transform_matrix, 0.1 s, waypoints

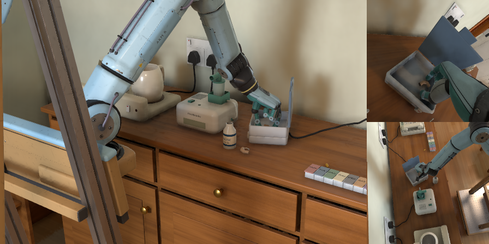R 800 -241 901, 0 0 -100, 56 -83 0, 20, tips 16 23 124, 16 71 125, 6 45 63, -10 42 56, -22 42 51. Camera -697 -1053 1641, 73 56 -39, 60 -80 -3
matrix: 0.830 0.557 0.002 0.800 0.557 -0.830 0.004 -0.241 0.004 -0.002 -1.000 0.901; gripper: 0.020; thumb: 0.016 0.023 0.124; index: 0.016 0.071 0.125; middle: 0.006 0.045 0.063; ring: -0.010 0.042 0.056; little: -0.022 0.042 0.051

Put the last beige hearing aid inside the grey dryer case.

matrix: 0.830 0.557 0.002 0.799 0.557 -0.830 0.004 -0.241 0.004 -0.002 -1.000 0.909; gripper: 0.021; index: 0.015 0.071 0.125; middle: 0.006 0.043 0.069; ring: -0.010 0.042 0.059; little: -0.021 0.039 0.055
